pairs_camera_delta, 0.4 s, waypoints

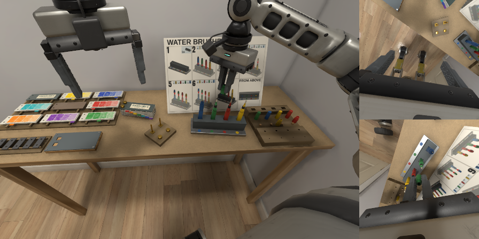R 141 -102 466, 0 71 71, -68 -51 52, 13. L -135 -72 290, 0 71 71, 91 -29 29, 110. Camera 447, 0 -71 -71

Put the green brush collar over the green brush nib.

R: position x=-14 y=+10 z=+10 rotation rx=-0.1 ry=-3.5 rz=-3.5 grip=-13 | L: position x=+0 y=+0 z=+0 rotation rx=+0.0 ry=+0.0 rz=-0.1
